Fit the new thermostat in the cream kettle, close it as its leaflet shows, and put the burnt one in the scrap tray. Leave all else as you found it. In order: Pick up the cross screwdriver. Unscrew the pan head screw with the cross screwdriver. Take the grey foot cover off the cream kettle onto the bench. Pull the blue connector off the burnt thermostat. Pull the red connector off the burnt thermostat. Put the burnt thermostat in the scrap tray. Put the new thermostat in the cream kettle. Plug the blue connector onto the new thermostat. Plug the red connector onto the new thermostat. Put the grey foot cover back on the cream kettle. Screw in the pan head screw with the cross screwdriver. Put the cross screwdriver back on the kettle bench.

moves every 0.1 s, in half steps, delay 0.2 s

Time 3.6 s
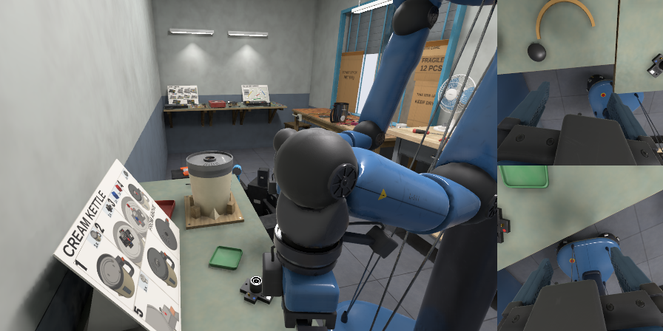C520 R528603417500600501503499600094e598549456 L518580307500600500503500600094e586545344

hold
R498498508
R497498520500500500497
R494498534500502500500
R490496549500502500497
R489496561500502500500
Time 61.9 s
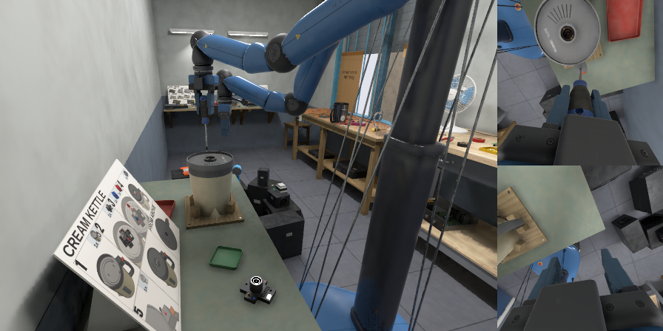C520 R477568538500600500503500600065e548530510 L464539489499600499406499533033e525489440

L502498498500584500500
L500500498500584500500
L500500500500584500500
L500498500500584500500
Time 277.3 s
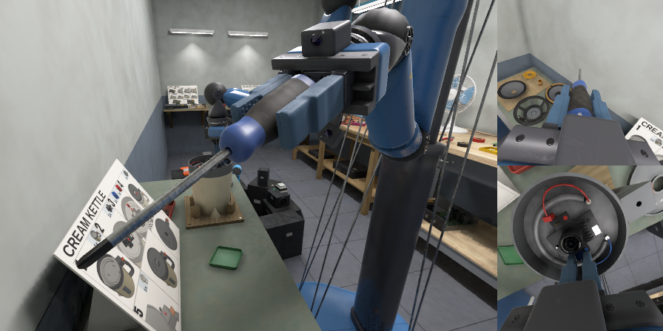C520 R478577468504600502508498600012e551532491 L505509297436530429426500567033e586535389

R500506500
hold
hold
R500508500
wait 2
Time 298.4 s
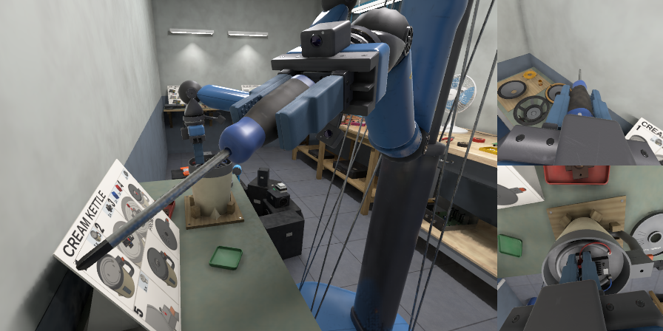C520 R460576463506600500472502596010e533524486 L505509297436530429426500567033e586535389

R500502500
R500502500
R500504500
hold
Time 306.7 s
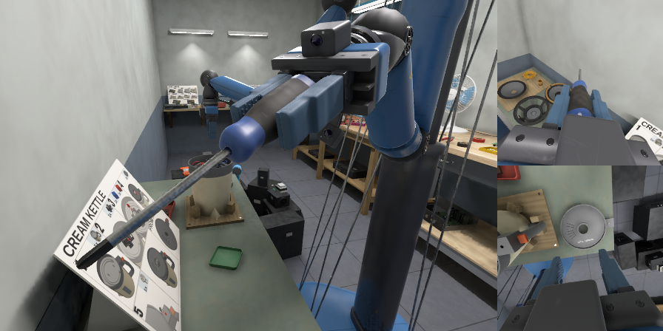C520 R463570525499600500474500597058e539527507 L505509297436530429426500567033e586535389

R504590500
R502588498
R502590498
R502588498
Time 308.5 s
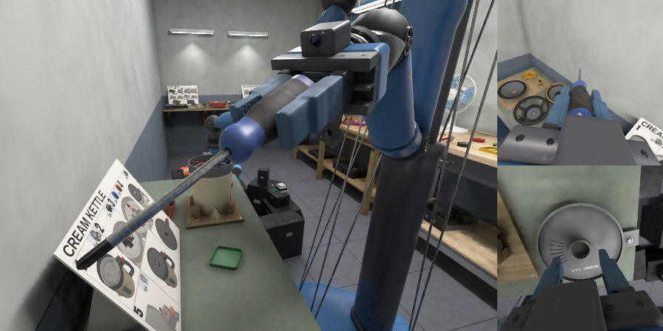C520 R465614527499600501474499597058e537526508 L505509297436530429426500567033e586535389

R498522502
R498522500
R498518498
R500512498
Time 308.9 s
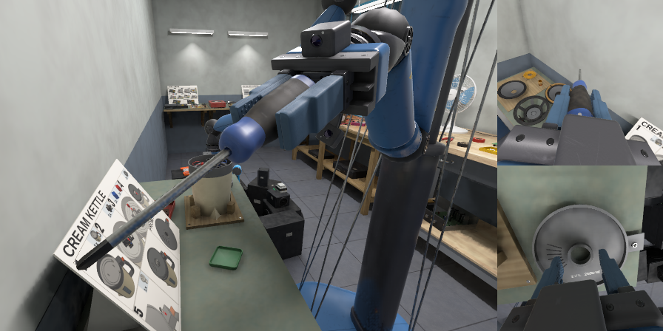C520 R464618527499600501474499597058e534525509 L505509297436530429426500567033e586535389

R502506500
hold
hold
R500500500
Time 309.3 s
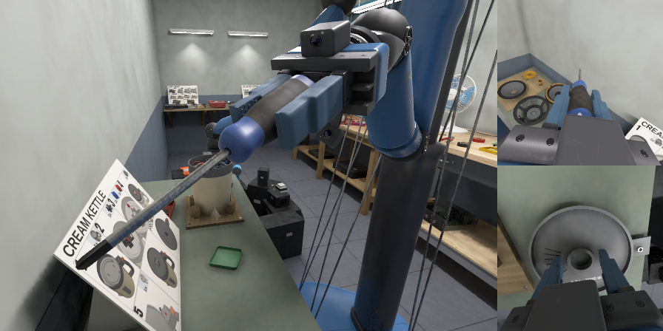C520 R464622527499600501474499597058e532524510 L504509297436530429426500567033e586535389

R500502500
R498504500500500500497
R498506500500500500497
R500506500500500500497
hold
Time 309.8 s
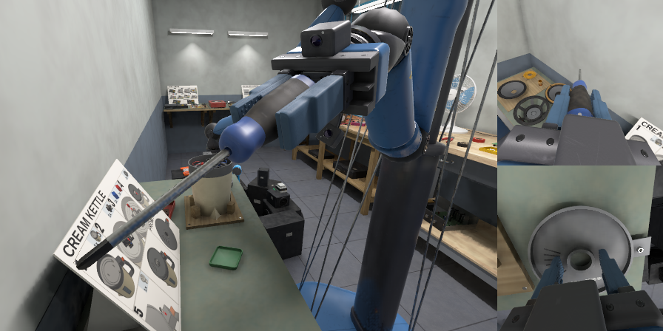C520 R464622527499600501474499597058e531523510 L505509297436530429426500567033e586535389

hold
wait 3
R500500500500500500460
R500500500500500500460
R500500500500500500460
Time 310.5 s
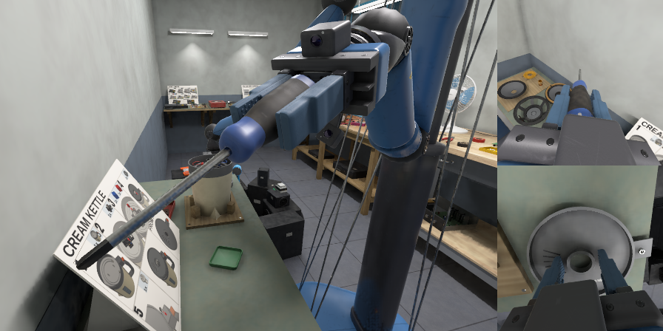C520 R464623527499600501474499597055e531523510 L505509297436530429426500567033e586535389

R500500500500500500460
R500500500500500500490
R500500500500500500490
R500500500500500500490
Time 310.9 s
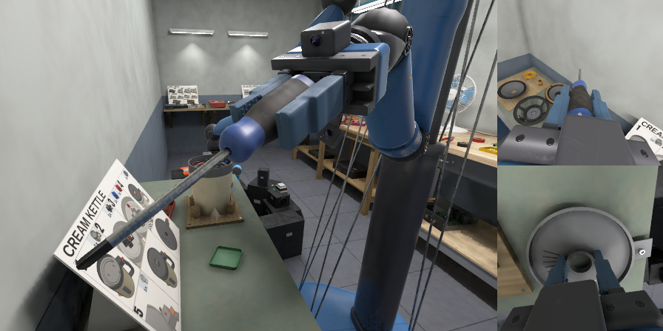C520 R464623527499600501474499597043e530523510 L505509297436530429426500567033e586535389

hold
hold
hold
hold
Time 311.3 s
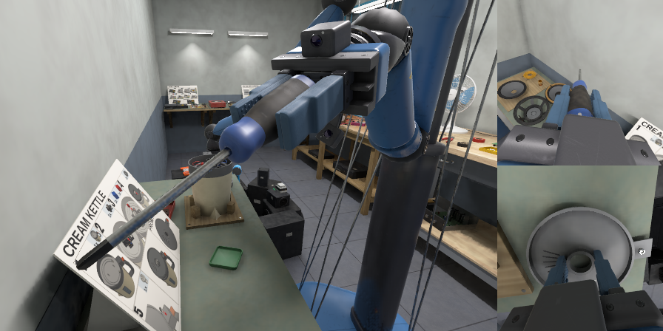C520 R464623527499600501474499597043e530523510 L505509297436530429426500567033e586535389

R500488500
R498476502
R500464504
R500452506
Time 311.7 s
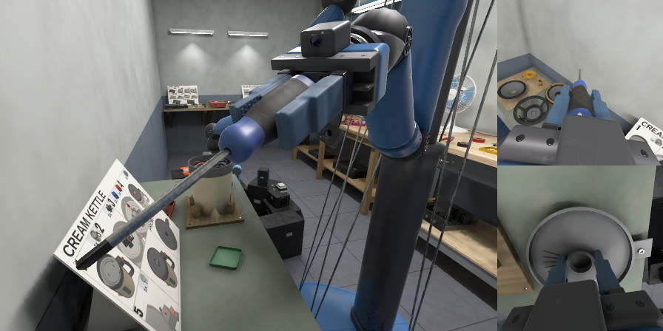C520 R464621527499600501474499597043e531523510 L504509297436530429426500567033e586535389

R498440510
R495430512
R492426510
R494428508
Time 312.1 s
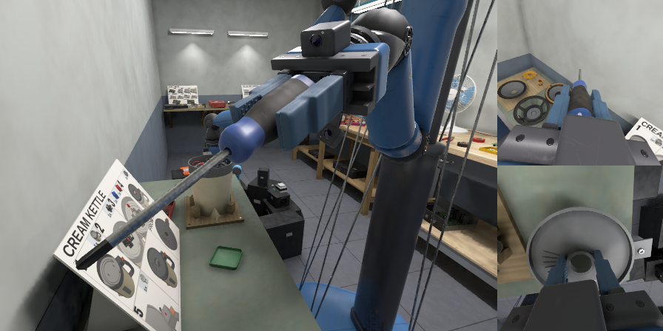C520 R463610529499600501474499597043e537526509 L505509297436530429426500567033e586535389

R494428506
R494426506
R494424506
R494424506
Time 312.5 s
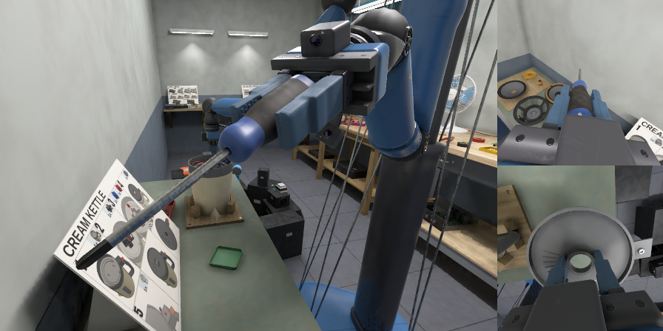C520 R462594530499600501474499597043e539527509 L504509297436530429426500567033e586535389

R494422504
R494424502
R496428496
R499434486
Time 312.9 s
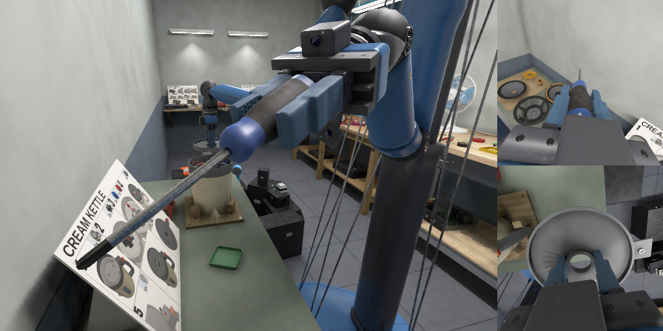C520 R461577531499600501474499597043e538527509 L505509297436530429426500567033e586535389

R502454460
R505478436
R509494426
R510500423
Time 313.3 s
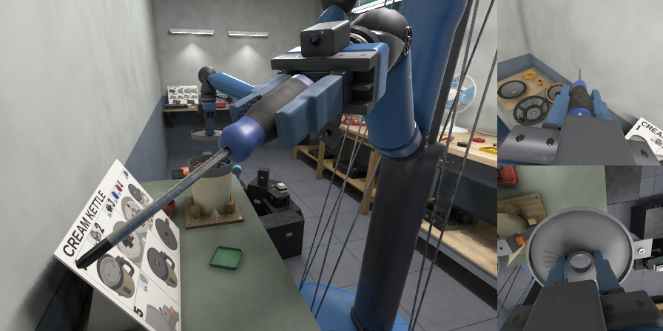C520 R461565525499600501474499597043e536526508 L505509297436530429425500567033e586535389

R508500424
R508500424
R508502424
R509502426
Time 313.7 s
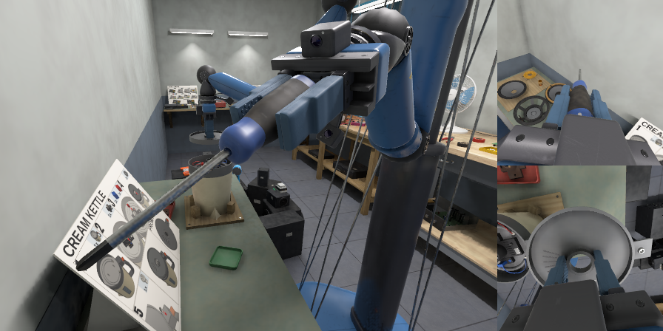C520 R462564508499600501474499597043e539528502 L505509297436530429425500567033e586535389

R507500426
R509500426
R511500427
R513500429
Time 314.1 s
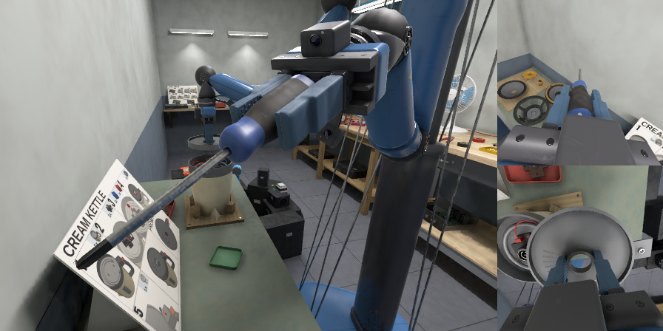C520 R464565492499600501474499597043e541529497 L505509297436530429425500567033e586535389

R513500429
R513502429
R511506437
R508512452
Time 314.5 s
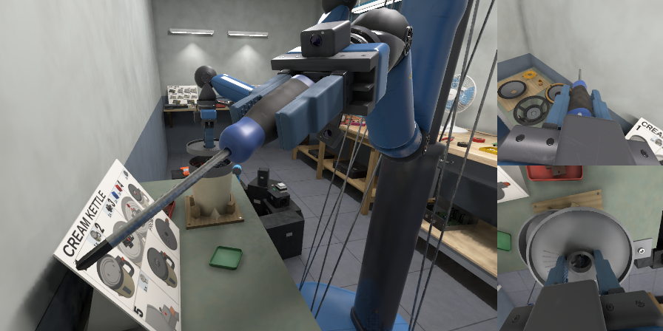C520 R467565478499600501474499597043e542529492 L505509297436530429425500567033e586535389

R505518472
R502520490
R500514500
hold
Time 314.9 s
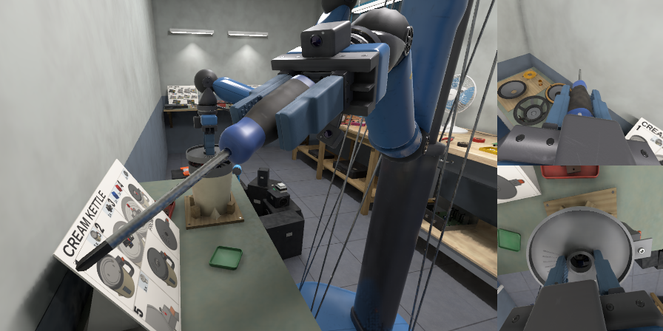C520 R468568467499600501474499597043e543529489 L505510297436530429426500567033e586535389

hold
hold
hold
R502500500
R502504498500502500500
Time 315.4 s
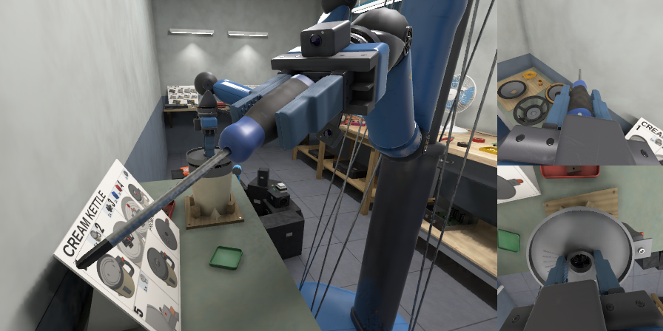C520 R468570467499600501474499597043e544529489 L505509297436530429426500567033e586535389

R502506498
R502504498
R502504498
hold
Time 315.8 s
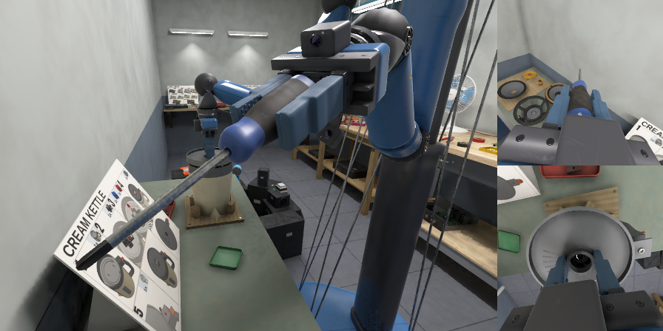C520 R469571466499600501475499597043e544529489 L505509297436530429426500567033e586535389

R500504500
hold
R500502500
R500502502
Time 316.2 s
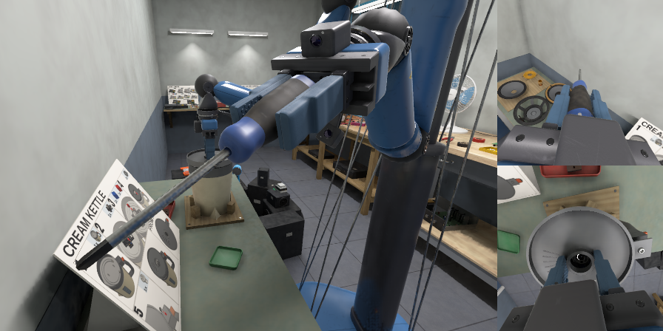C520 R469572466499600501475499597043e544529489 L505509297436530429426500567033e586535389

R500504502
R500504500
R502504500
R502502500
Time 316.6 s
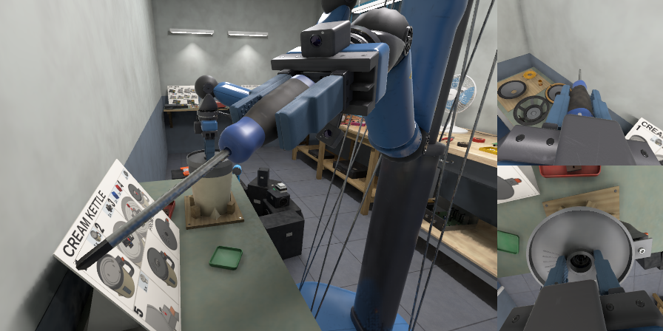C520 R469572466499600501475499597043e544529489 L505509297436530429426500567033e586535389

R502502500
R502502500
R500502500
R500502498
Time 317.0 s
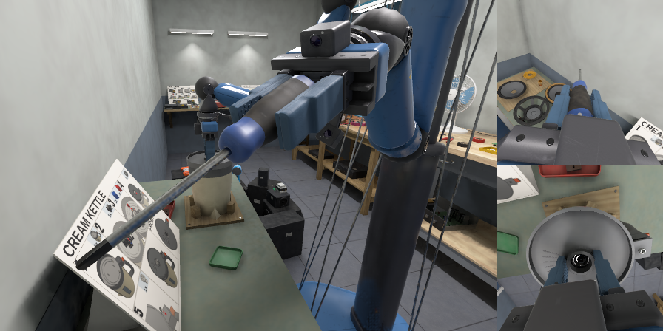C520 R469573466499600501475499597043e545529489 L504509297436530429426500567033e586535389

hold
hold
hold
R500500500
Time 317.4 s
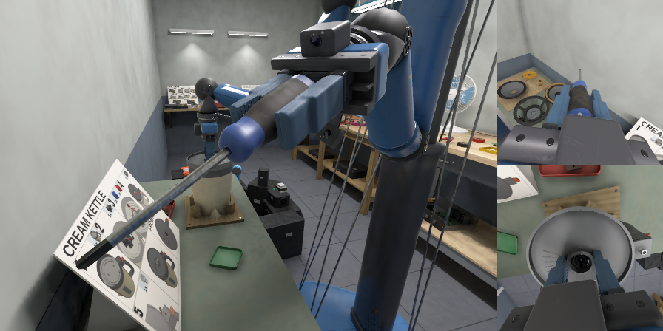C520 R469574466499600501475499597043e544529489 L504509297436530429426500567033e586535389

R500502502
hold
hold
R500504500
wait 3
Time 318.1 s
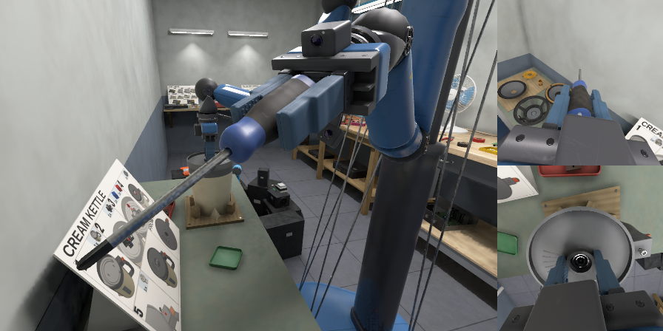C520 R469574466499600501475499597043e544529489 L505509297436530429426500567033e586535389

R500504500
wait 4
R500502500498500500514
R500502500498500500511
hold
R500500500500500500500
hold
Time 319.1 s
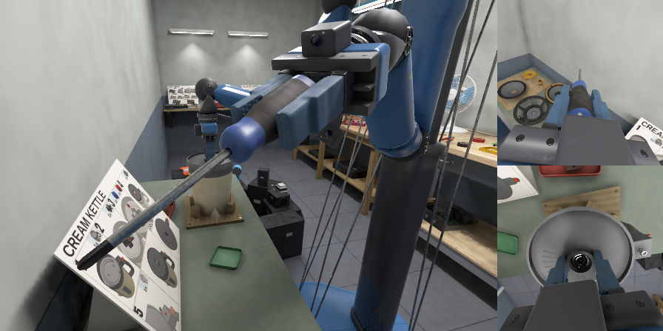C520 R469574466499600500475499597043e545530489 L505509297436530429426500567033e586535389

hold
R500500500
hold
hold
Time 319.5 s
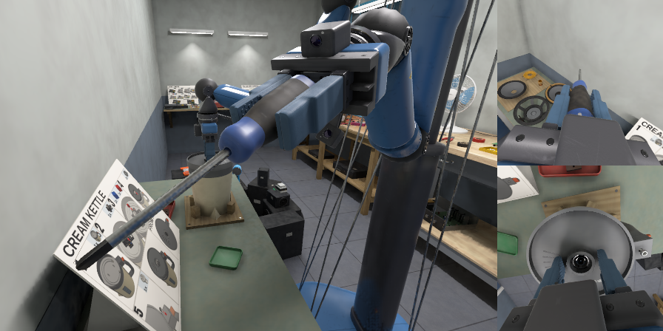C520 R469574466499600500475499597054e544530489 L504509297436530429426500567033e586535389

R500486500
R500474502500500500503
R503464514500502500500
R507464532500504500500
R513474555500506500500
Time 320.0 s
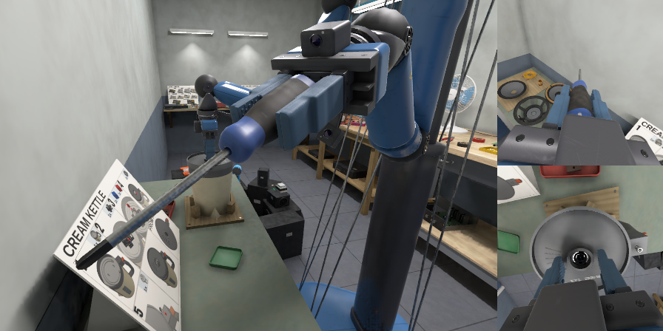C520 R469571467499600500475499597054e544529489 L505509297436530429426500567033e586535389

R520488577500510500500
R522496587500510500500
R522496589500510500500
R520498587500510500500
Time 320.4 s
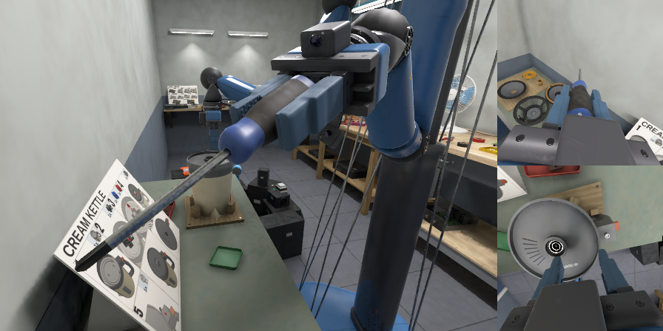C520 R472566480499600500481500598057e547531493 L504510297436530429426500567033e586535389

R516502587502510498500
R508502588502510498500
R504502588502510500500
R504504590502510500500
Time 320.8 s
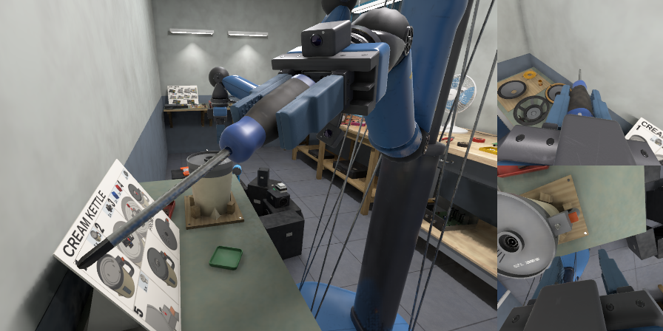C520 R475566500499600500488500599057e552532498 L505509297436530429426500567033e586535389

R504506590500510500500
R504504588500508500500
R504502586502508500500
R504502576502508500500
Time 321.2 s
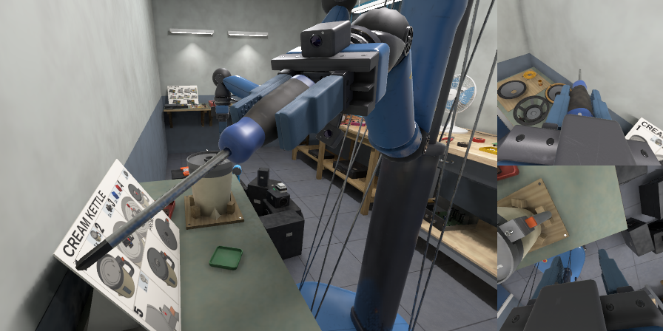C520 R476567519499600500496500600057e551532503 L505509297436530429426500567033e586535389

R503502562502508500500
R502502546
R501500532500504500500
R501500516500502500500
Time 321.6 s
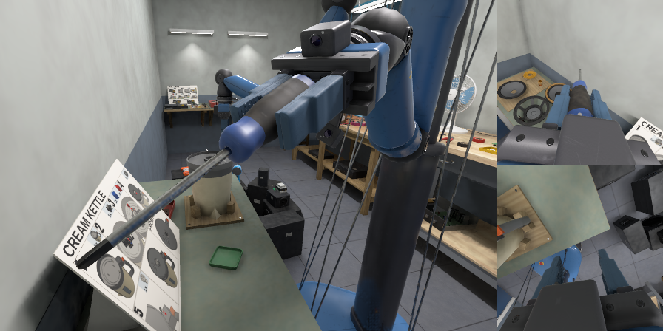C520 R477567535499600500501500600057e549531508 L505509297436530429426500567033e586535389

hold
hold
hold
hold
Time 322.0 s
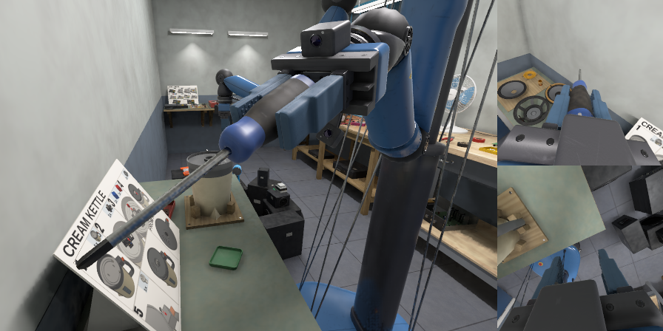C520 R477568538499600500502500600057e548531510 L505509297436530429426500567033e586535389

L492502510500504500500
L483504525502506500500
L472504537502510498500
L464504548502514496500
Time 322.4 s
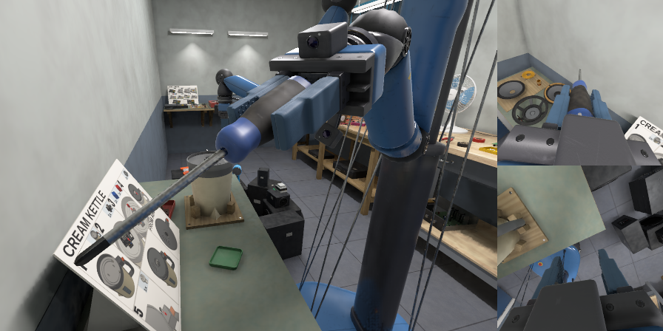C520 R477567538499600500502500600057e548531509 L503510299435531430427499568033e586535389

L453508560504518496500
L445510571506520498500
L441510577506522498500
L440508579506524496500
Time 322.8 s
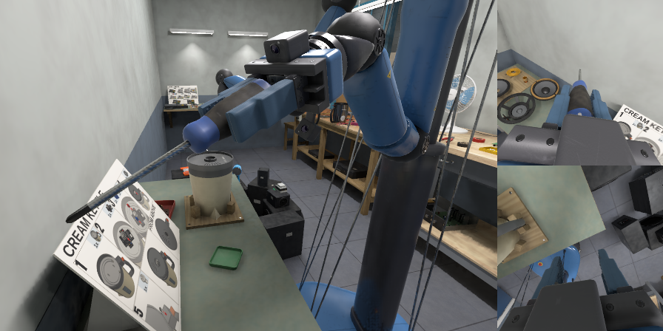C520 R477567538499600500502500600057e548531509 L494511310429534439435499576033e586535390

L439508577506524496500
L441510577506522496500
L444514579504522496500
L448514581504522496500
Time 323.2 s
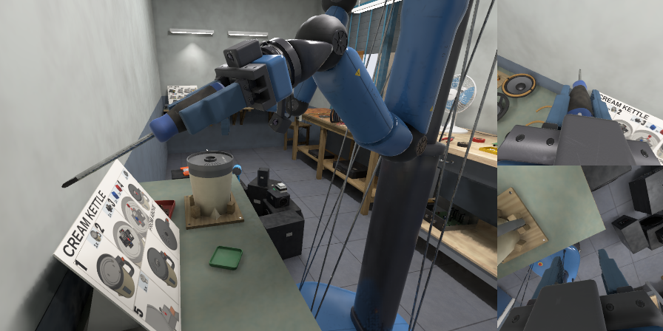C520 R477568538499600500502500600057e548531509 L481514327421539453448498586033e585535389

L458510584506522494500
L466508590506522492500
L472510589506522490500
L474512591506522490500
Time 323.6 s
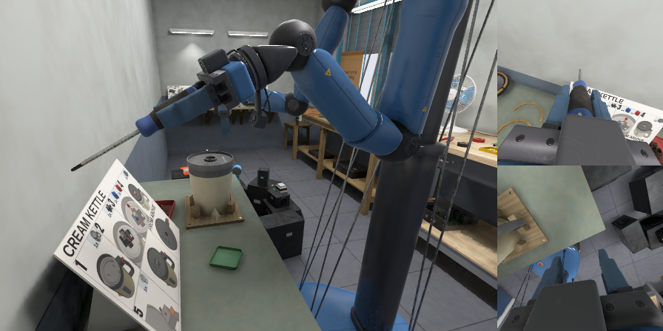C520 R477568538499600501502500600057e548531509 L470517345416544468462497593033e581535389

L474510595504520490500
L476510595504520490500
L476512593506522490500
L474514591506522490500
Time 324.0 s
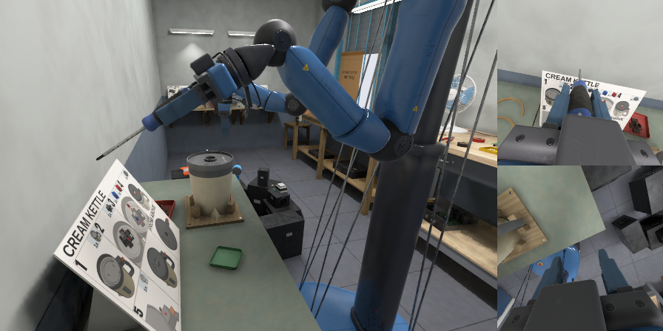C520 R477567538499600501502500600057e548531509 L464519366416551482477496597033e578535389

L474514593504520490500
L478512591504520490500
L482510593503520486500
L486512595503518484500
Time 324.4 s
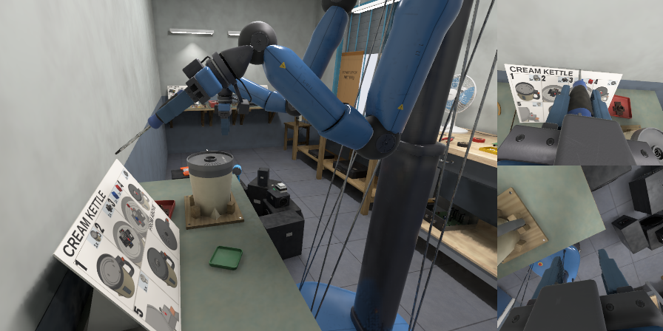C520 R477568538499600501502499600057e548531509 L458523387419558497492494600033e572534390

L490512597501516482500
L494512594501516482500
L496512590501518482500
L494510592499518480500
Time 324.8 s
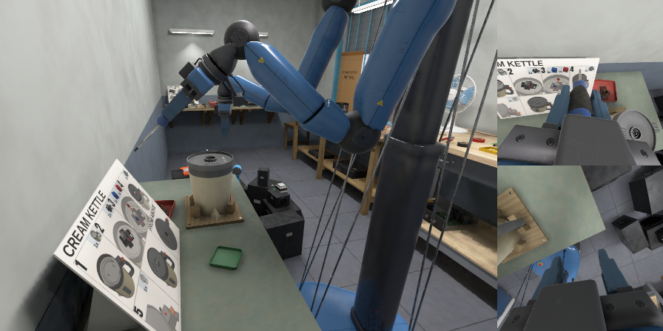C520 R477568538499600501502499600057e548531509 L455525408427568508504493600033e563532394

L494510592499516480500
L494510592499516480500
L498512590499516480500
L500510590497514478500
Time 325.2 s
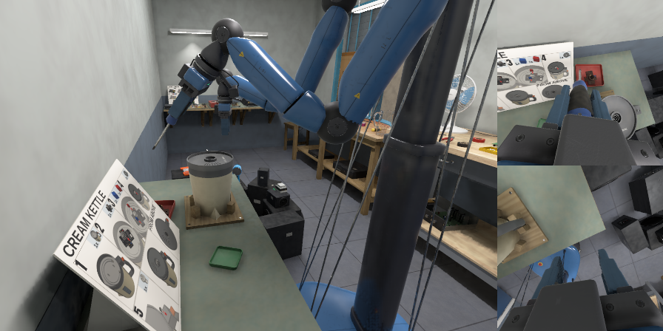C520 R477568538499600501502499600057e548531509 L453528428440578516515492598033e553528400

L502506590493514476500
L508504590491514476500
L512506590491512476500
L510508590491512474500
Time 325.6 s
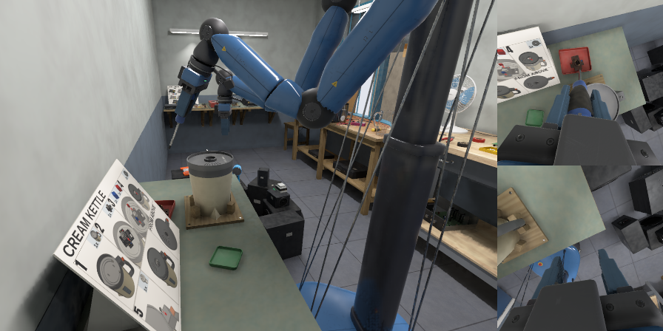C520 R477568538499600501502499600057e548531509 L453531448456588518525493597033e543521410

L508506592489512474500
L510504592489512474500
L518504585487512475500
L527502575487510477500
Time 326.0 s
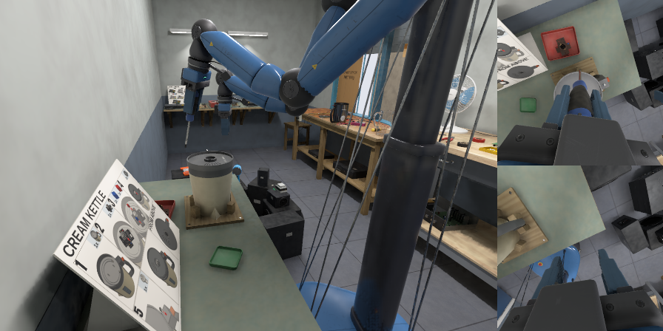C520 R477568538499600501502499600057e548531509 L455532466474595514531495595033e533511422

L529498565487508481500
L522498553489506482500
R502498500 L516500537491504486500
L513502523496502492500
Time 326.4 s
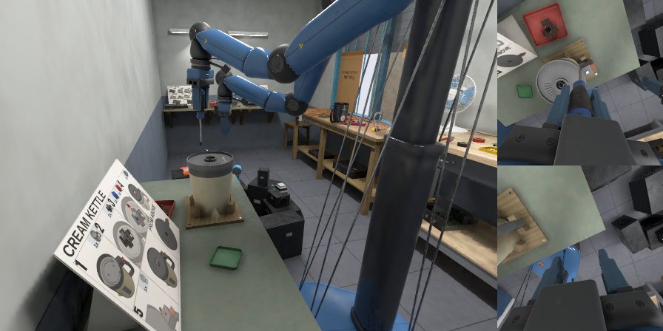C520 R477568538499600500502500600057e548531509 L460533484494600504538499592033e527496435

L507502512498502496500
hold
hold
hold
